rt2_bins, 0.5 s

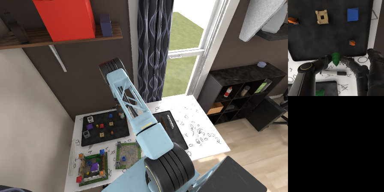R 745 -156 80, 0 -1 -100, 85 -53 1, 21, tips 0 -23 176, 30 101 174, 0 21 178, -30 97 176. Base. Camera 4 153 1163, 55 -43 -72, -62 -79 0

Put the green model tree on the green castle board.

0 68 164 142 129 127 90 245 128 128 128 128 122 131 128 128 128 128 126 128 128 128 128
